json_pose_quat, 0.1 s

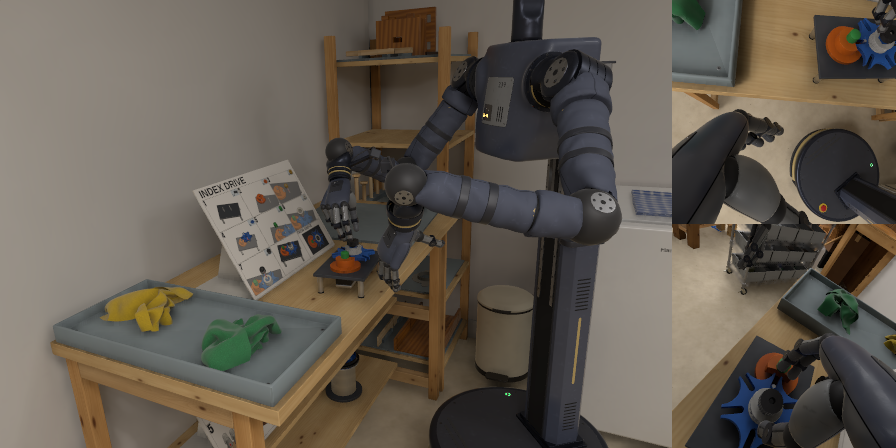R 493 -23 978, -19 11 -97, 50 87 0, 58, tips 17 11 124, 24 85 125, 6 83 125, -10 41 60, -22 40 55. L 424 264 999, -68 -35 -64, -73 27 63, 96, tips 15 12 123, 21 -106 124, 4 -106 125, -13 -107 122, -28 -104 102. Base. Camera 749 1161 1375, -17 -94 -30, -98 19 -5
{"right": {"position": [0.493, -0.023, 0.978], "rotation": [0.109, -0.256, -0.960, -0.030], "gripper": 0.058, "thumb": [0.017, 0.011, 0.124], "index": [0.024, 0.085, 0.125], "middle": [0.006, 0.083, 0.125], "ring": [-0.010, 0.041, 0.060], "little": [-0.022, 0.040, 0.055]}, "left": {"position": [0.424, 0.264, 0.999], "rotation": [0.410, 0.594, -0.684, -0.103], "gripper": 0.096, "thumb": [0.015, 0.012, 0.123], "index": [0.021, -0.106, 0.124], "middle": [0.004, -0.106, 0.125], "ring": [-0.013, -0.107, 0.122], "little": [-0.028, -0.104, 0.102]}, "base": [0.000, 0.000, 0.000]}

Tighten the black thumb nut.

{"right": {"position": [0.494, -0.024, 1.015], "thumb": [0.016, 0.011, 0.124], "index": [0.024, 0.084, 0.125], "middle": [0.006, 0.084, 0.125], "ring": [-0.010, 0.040, 0.065], "little": [-0.022, 0.040, 0.057]}}
